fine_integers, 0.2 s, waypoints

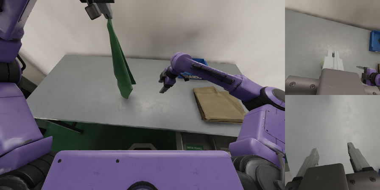R 497 -122 971, 9 25 -96, 100 -1 9, 70. L 551 124 1328, 64 -3 -77, -4 -100 0, 3. Base. Head 0 57. Camera 120 0 1455, 54 0 -84, 0 -100 0
49700,-12193,97146,-21260,-21306,-3675,6970,55068,12380,132772,29390,-515,10662,315,0,0,0,3,10003

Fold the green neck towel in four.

49692,-12186,97151,-21261,-21307,-3675,6970,55027,12386,132814,29382,-542,10666,64,1,0,5,7,10003
